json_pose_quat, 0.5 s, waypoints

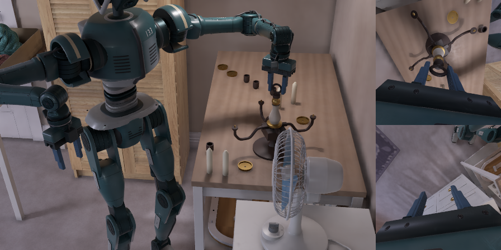R 316 -376 1082, 9 2 -100, -29 96 -1, 60. L 430 398 1091, 0 0 -100, -95 -32 0, 41. Base. Camera 1464 -779 1940, -68 50 -54, 61 79 -3
{"right": {"position": [0.316, -0.376, 1.082], "rotation": [0.044, -0.146, 0.988, 0.003], "gripper": 0.060}, "left": {"position": [0.430, 0.398, 1.091], "rotation": [0.001, -0.811, 0.585, 0.000], "gripper": 0.041}, "base": [0.000, 0.000, 0.000]}

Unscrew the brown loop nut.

{"right": {"position": [0.317, -0.376, 1.082], "rotation": [0.040, -0.142, 0.989, 0.004]}, "left": {"position": [0.431, 0.397, 1.091], "rotation": [0.001, -0.821, 0.571, 0.000], "gripper": 0.058}}
